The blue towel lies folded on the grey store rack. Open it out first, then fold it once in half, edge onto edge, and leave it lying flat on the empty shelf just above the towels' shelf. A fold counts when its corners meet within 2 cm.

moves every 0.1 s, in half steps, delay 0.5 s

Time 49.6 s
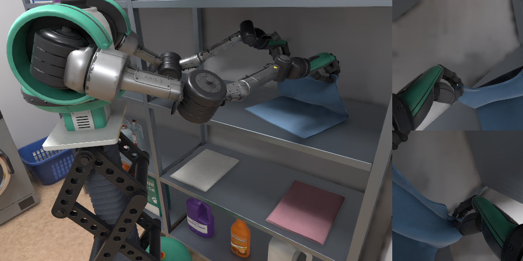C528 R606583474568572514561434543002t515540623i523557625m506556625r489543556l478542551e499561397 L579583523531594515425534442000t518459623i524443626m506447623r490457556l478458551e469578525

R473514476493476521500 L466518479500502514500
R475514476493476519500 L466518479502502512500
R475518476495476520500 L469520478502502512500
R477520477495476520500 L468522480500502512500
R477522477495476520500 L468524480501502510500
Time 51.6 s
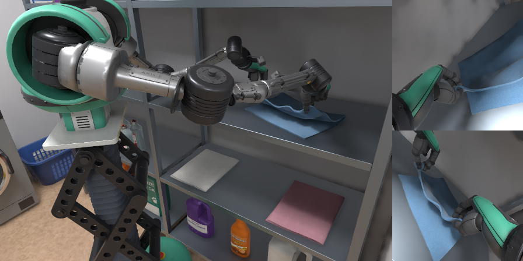C528 R584602459510597524540474588002t517539623i523557625m505555624r489543556l478542551e502553380 L553602507503599512421509439000t518459623i524443626m506447623r490457556l478458551e460588520

R495512465487492504500 L494512487494506501500
R492516469485490506500 L492514487494506501500
R490518472485490506500 L490520487494506501500
R489524474483490504500 L487526490494504499500
R489530478483492504500 L487530492494504499500
R488532482485492504500 L485534492494504501500
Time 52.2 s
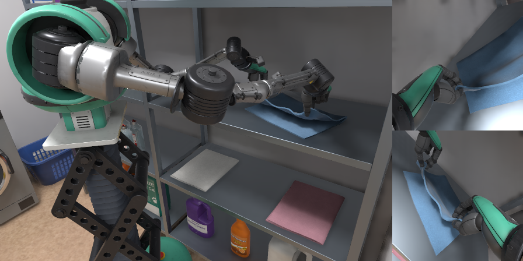C528 R583603455508598519538479590002t517539623i523557625m505556624r489543556l478542551e502553379 L553603505503600509420508440000t518459623i524443626m506448623r490457556l478458551e460589520

R490532487490494503500 L487532494496504501500
R493528491 L492528497
R497516496 L496516501
R499508496 L498506502
hold
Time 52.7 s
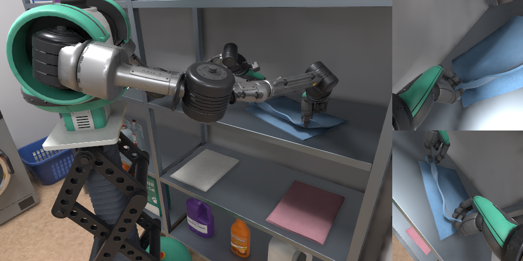C528 R580609448502600507530493595002t517539623i523557625m505556624r489543556l478542551e503552380 L550609502503600503418505444000t518459623i524442626m506448623r490457556l478458551e456592520

hold
hold
R501502494t500513495m500496498 L496504499t499488495
R499502490t500507498i499496499m501499500r500498502l501499503 L492504497t498494498i498506498m500501500r500500503l500501501
R498504488t499495500i500505500m501507501r501498506 L490504497t497506500i499498499m500492501r501504505l501502505e495500507
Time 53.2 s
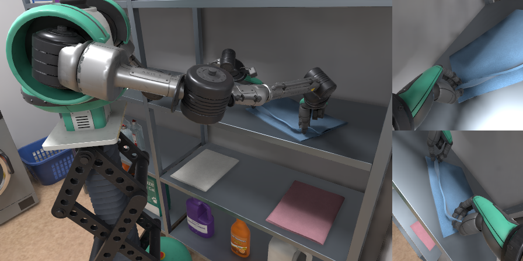C528 R579614447502600504528496596002t516539623i523557625m505555624r489543556l478542551e502554381 L549613501503600502417504445000t518458623i525442626m506447623r490457556l478458551e452593520

R500504488t499494501i500503501m500506502l501498507 L490504497t497507501i499499499m500494501r500501506l501502507
R499502492t499487501i500508500m500511501r500499504l500499504 L492502497t497512501i500493500m500489501r500501504l501501506
R497502494t499494501i500503500m500504501 L492502497t499507501i500496500m500496501r500500502l500501504
R497504492t500492500i500508499m500507500r500500502l500500502 L492502497t499508501i500491500m500493501r500500502l500500502
R499504492t500498500i500504500m500502500r500500502 L493502495t500502500i499494500m500498500r500500502l500500501
R499502494t500494500i500508499m500507500r500500502 L495502495t500507500i499489500m500493500r500500502
R497502494t500498500i500505500m500504500r500500502l500500501e503492492 L495502495t500502500i500494501m500497500r500500502
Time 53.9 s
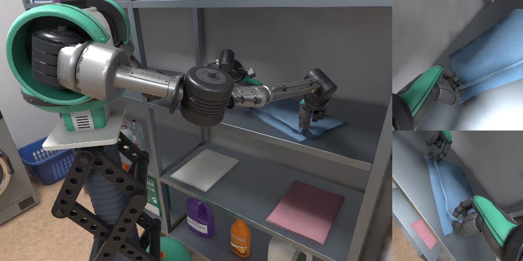C528 R578614445502600504528496596010t516536624i524562626m506560625r490541561l479540555e502554379 L547614500503600502417504445006t516463623i524441625m506442624r490460561l479460556e452594521

R497502494t500493500i499509500m500509500e503492492 L494502497t500507500i500490500m500492500
R499502492t500496500i499505500m500505500e501498492 L494500497t500503500i500494500m500495500r500500501
R499502494t500492500i499509500m500510500 L495500495t500508500i500489500m500490500
R499502494t500492500i500509499m500510499 L495502495t500509500i500488500m500488499
Rt500494500i500508500m500509500l501500500 Li500489500m500489499
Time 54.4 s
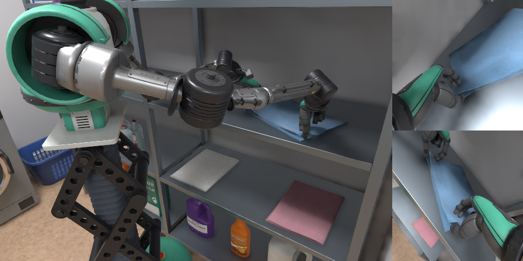C528 R578614443502600504528496596029t515526624i524570625m506569625r490540564l478539559e502554377 L545614499503600502417504445026t515473624i523431625m506433625r490459564l478461559e451594521

Rm500505500
Ri500501500 Li500498500m500501501
Ri500499500m500500501 L500500502i500501500m500505501
Ri500498500m500499500 Li500502500m500506501
Ri500497501m500498501 Li500503500m500505500
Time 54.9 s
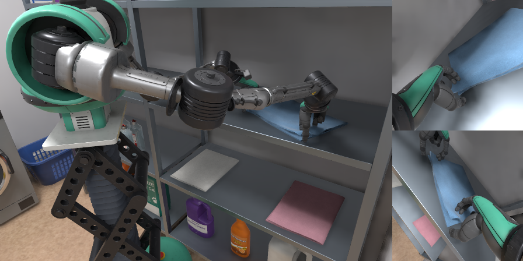C528 R577614441502600504528496596051t515516624i523582625m506581625r490540566l478539559e502553374 L544614498503600502417504445049t515482625i523418625m506419625r490459566l479461559e450595521

Ri500496501m500497500 Li500503500m500504500
Ri500496501 Li501503500
Ri500496500m500497500 Li501503500m500503499
Ri500496500
Rm500498500 Li500502501
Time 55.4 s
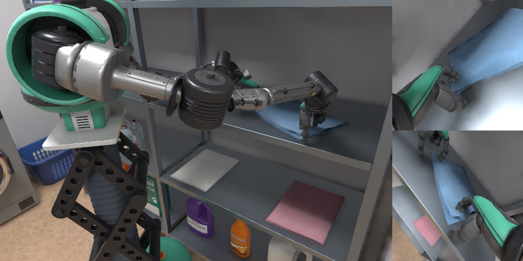C528 R577614441502600504529496596057t515513624i523586625m506585625r490540566l479539559e502553374 L543614498503600502417504445056t515487624i523414625m507417626r490459566l479461559e450595521

Ri501497500 Lm499501500
Rm501498500 Li500502500m499500500
Lm500499501
Ri500498500m500499500 Lm500498501
R502498500500498502500 L502498500
R506496503502498502500t500503500i499497500m499497500 L502492500m500499500
R510496503i499498500m500498500 L504488501
R509496505t501508499i499496499m500497499r500500498l500500498 L504486503i499501500
R507496505t500504500i500496500m500497500r500500501l500499500 L504484503i499500500
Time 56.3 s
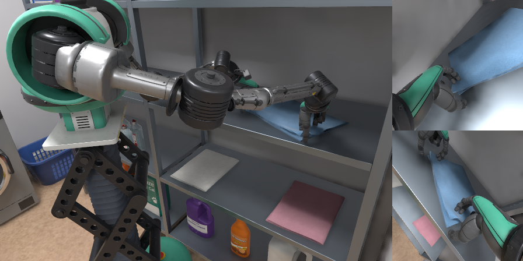C528 R577614441502600504529496596052t515513624i524580625m507580625r490540566l479539559e502553374 L543614498503600502417504445051t515487625i524420625m506421625r490459566l479461559e450595521

R507498505i500498500m500499500r500500501 L502484502i500499500
R505498505t500506500i500496500m500497500r500500499l500500499 L502486500
R503498506t500503500i500496500m500496500r499500500l500501501 L502490500
R501500506t500504500i500495500r500500501
R501500506t500503500i500496500m500496500r500500501l500500501
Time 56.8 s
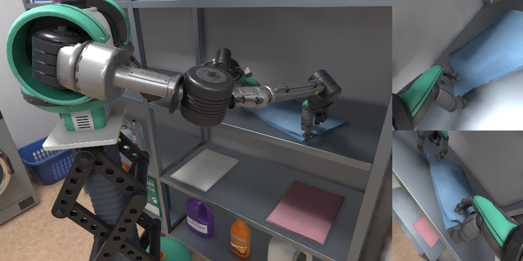C528 R579613442501600505528495596043t515519624i523576625m506577624r490540565l479539558e502553377 L544612498503600502417503445051t515487625i524421625m506420625r490459566l479461559e451594521

R501500506t500503500i500496500m500496500
R503498506t500504500i500496500m500496500
R503500506i500496500m500496500
R501500506t499504500i500495500m500496500
R501500506t499504500i500496500m500496501
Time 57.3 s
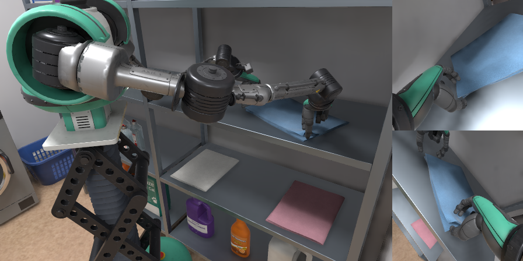C528 R580613444501600505528495596031t515524624i523570625m506571625r490540566l479539560e503553381 L545609498503600502417503445052t515487625i524420625m506420625r490459566l479461559e452594521

R501500506t500504500i500495500m500496501
R501500506t500504500i500495500m500496500
R501500506t500504500m500495500
Rt500502500i500499500m500498500
Rt501505499i500497499m500497499r500500499
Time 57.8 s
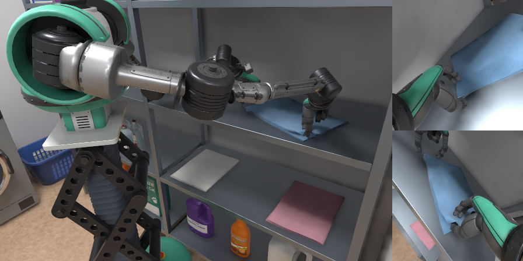C528 R581613445501600505528495596021t515529624i523563625m506565625r490540566l478539560e503553383 L545609498503600502417503445052t515487625i524420625m506420625r490459566l479461559e452594521

Rt501511497i499494499m500495498r500500497l501500497
Rt501513496i499493498m499493497 L500498500
R500500500t501511496i499494498r500500497
Ri499494498m500495498r500500497l501500497
hold
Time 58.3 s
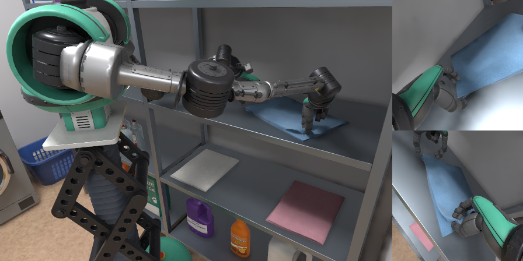C528 R581613447501600505528495596010t515534624i523558625m506560625r490540566l478539560e503552385 L545609498503600502417503445052t515487625i524420625m506420625r490459566l479461559e452594521

Rt502510497r500500497
Ri499494498r500501497l500500498
Rm499495498l500500498
Rt502511496r500501498l500501498
Ri499493498r500501498
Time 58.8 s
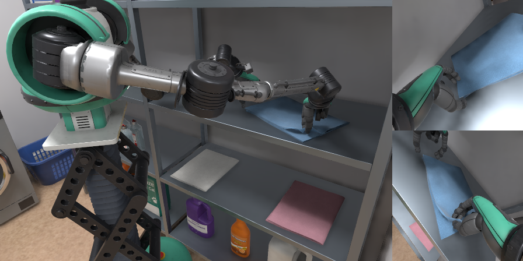C528 R581613447501600505528495596002t515539623i523556625m506556624r490540561l479539555e503552385 L545609498503600502417503445052t515487625i524420625m506420625r490459566l479461559e452594521

R500492500l500501499
R502478500r499501499l500501499
R504466501r499501499
R506460503m500495498l500501499
R508458503r500501499
R510458503
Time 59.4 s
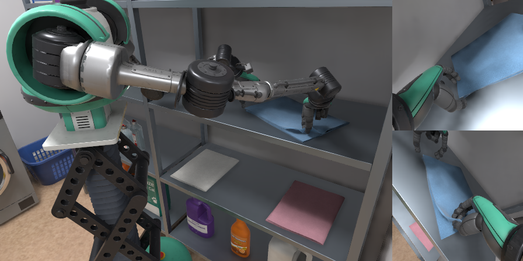C528 R581613447501600505528495596002t515539623i524555625m506556624r490541557l479540552e503552385 L545609498503600502417503445052t515487625i524420625m506420625r490459566l479461559e452594521

R512460502
R512466500i498493497r500501500
R508476501
hold
hold
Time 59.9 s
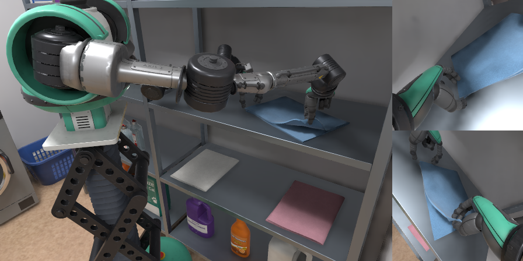C528 R583604447501600505528495596002t515539623i524555625m506555624r490542556l478542551e504549385 L545609498503600502417503445052t515487625i524420625m506420625r490459566l479461559e452594521

hold
R495508491
R490518485
R490528483
R494530485
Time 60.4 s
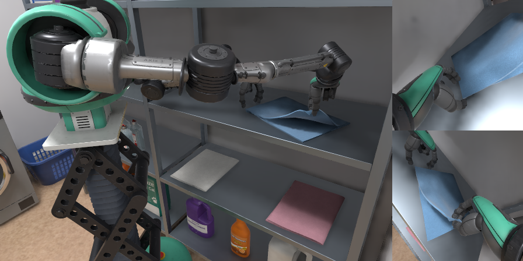C528 R585598447501600505528495596002t515539623i523555625m506555624r490543556l478542551e505545388 L545609498503600502417503445052t515487625i524420625m506420625r490459566l479461559e452594521

R496532487
R495532489
R497532492
R497532492
R499528494
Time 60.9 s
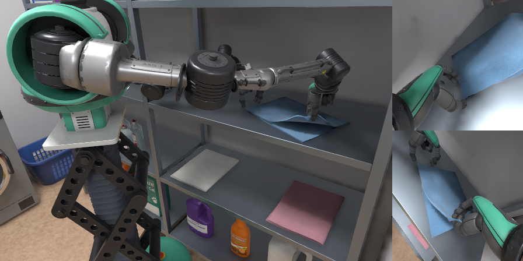C528 R583602445501600505528495596002t515539623i523555625m506555624r490543556l478542551e504547384 L545609498503600502417503445052t515487625i524420625m506420625r490459566l479461559e452594521

R499520496
R498512500
hold
R499500496t501508498i499496499m500498499r500499502l500499501
R499500492t501501500i500501500m500502500r500499504l501498505
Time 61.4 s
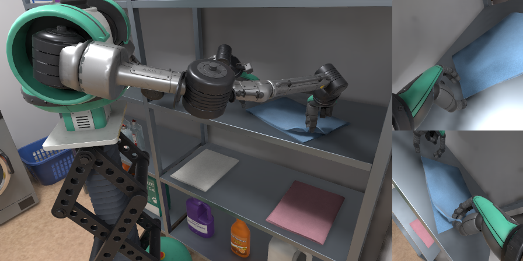C528 R582611442501600505528495596002t515539623i523555625m506555624r490543556l478542551e503552383 L545609498503600502417503445052t515487625i524420625m506420625r490459566l479461559e452594521

R499500492t500492501i500508500m500508501r500497507l501497506
R499500492t500496501i500504500m500504501r500498507l501499506e500494488
R497500494t500491500i500509500m500509501r500499505l500500504e500494486
R497498496t500497500i500503500m500503500r500500502l500500503
R497498496t500493500i500508500m500507500r500500502
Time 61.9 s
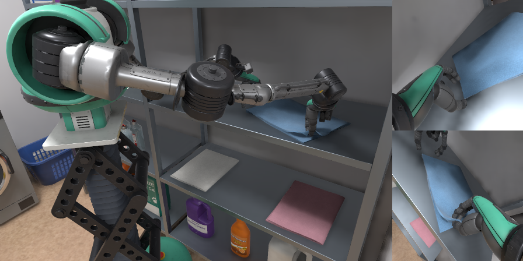C528 R582613441501600505528495596002t515538624i523555625m506555624r490542557l478541551e503553383 L545609498503600502417503445052t515487625i524420625m506420625r490459566l479461559e452594521

R499500494t500498500i500502500m500502500r500500501
R499500494t500493500i500506500m500506500
R497498494t500497500i500501500m500502500
R497498494t500493500i500506500m500507500
R499500494t500498500i500502500m500502500
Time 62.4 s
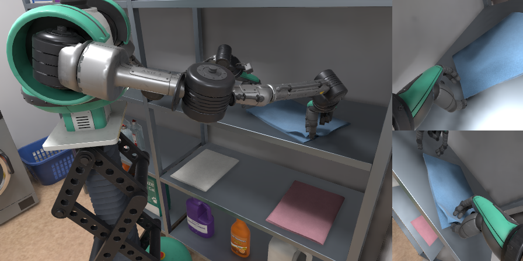C528 R582613440501600505528495596019t515530624i523564625m506564625r490540565l479539559e503552380 L545609498503600502417503445052t515487625i524420625m506420625r490459566l479461559e452594521

R499500494t500493500i500507500m500507500
R497498494
hold
hold
R500500500
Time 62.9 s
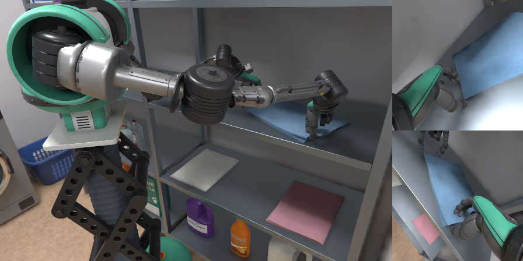C528 R581613438501600505528495596034t515522624i523571625m506572625r490540566l479539560e502553378 L545609498503600502417503445052t515487625i524420625m506420625r490459566l479461559e452594521

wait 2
R497480496t501497500i500503500m500502500 L498484498t500502500i500499500m500498500
R491458489502502498500i500502500 L499470492500500498500t500503500i500497500m500497500
R485442476506504499500t500495500i500504500m500504500 L498458482505502495500
R475442462508504499500t500498500i500502500m500502500 L496456473507504493500t500502500m500498500
R466442449512504500500t500496500i500505500m500505500 L497456465507504491500t500503500i500498500m500498500
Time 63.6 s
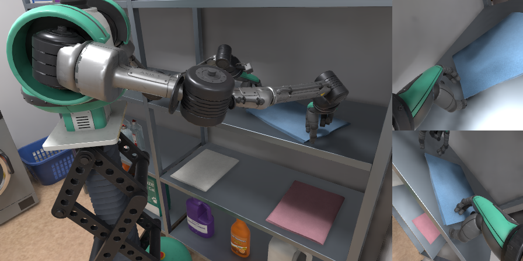C528 R581613437501600505528495596045t514517624i523577625m506577625r490540566l479539560e502553377 L545609498503600502417503445052t515487625i524420625m506420625r490459566l479461559e452594521

R461448442514504500500t500498500i500502500m500502500 L497458459509504491500i500498500m500498500
R463458445512504500500t500496500i500504500m500504500 L497466459509504491500i500498500m500498500
R468466451512504500500t500498500i500502500m500502500e464490435 L497472465507504491500t501502500i500498500m500498500
R473476460510502501500t500497500i500503500m500503500 L498480473505504493500
R480482471508502501500 L498486482505502495500
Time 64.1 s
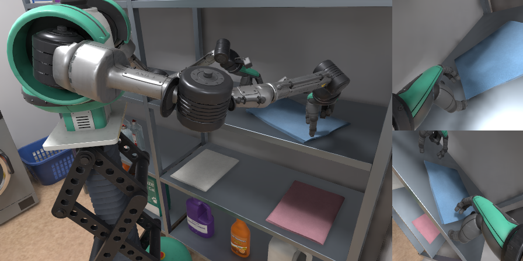C528 R578603433502600508530492595053t515513624i523581625m506581625r490540566l479539560e500550365 L544602495506600504416507446057t515489624i524417625m506417625r490459566l479461559e455593520

R488492484 L499494490503502496500
L501498496
L500500500
hold
hold
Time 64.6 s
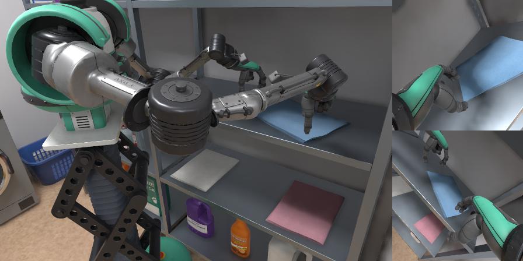C528 R569592420504598518533482593062t515509624i524585625m507585625r490540566l479539560e491548346 L544593486514598511416518450063t515492625i524414625m506414625r490459566l479461559e458591516

hold
hold
hold
hold
hold
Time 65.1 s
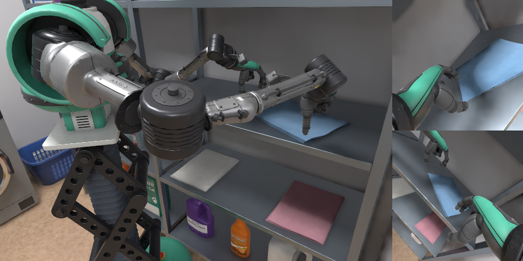C528 R568591418504598520533480592064t515508624i524586625m507586625r490540566l479539560e489548343 L544592485516598512415520451064t515493625i524414625m506414625r490459566l479461559e458591516

hold
hold
hold
hold
hold
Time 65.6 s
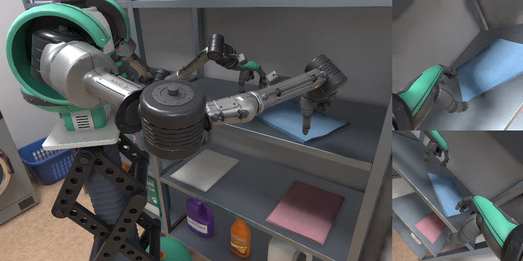C528 R568591418504598520533480592064t515508624i524586625m507586625r490540566l479539560e489548343 L544592485516598512415520451064t515493625i524414625m506414625r490459566l479461559e458591516

hold
